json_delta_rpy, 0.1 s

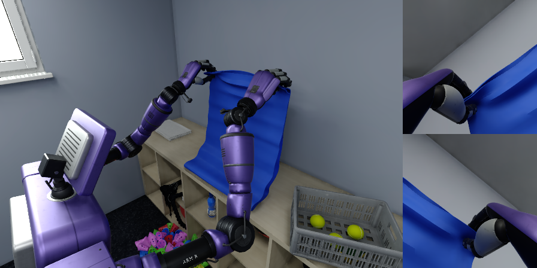R 1111 -222 1457, 97 0 -24, 24 1 97, 5, tips 29 70 215, 37 102 219, 7 100 218, -22 97 212, -49 101 191. L 1112 266 1457, 97 1 -23, -23 1 -97, 6, tips 28 -70 215, 36 -102 218, 7 -101 218, -22 -99 213, -48 -103 191. Camera 105 -878 1757, 55 71 -43, 77 -63 -4

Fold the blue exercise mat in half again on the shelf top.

{"right": {"position": {"x": 21.9, "y": 0.2, "z": -10.0}, "grip": 0.00}, "left": {"position": {"x": 21.9, "y": 0.3, "z": -9.8}, "grip": 0.00}}
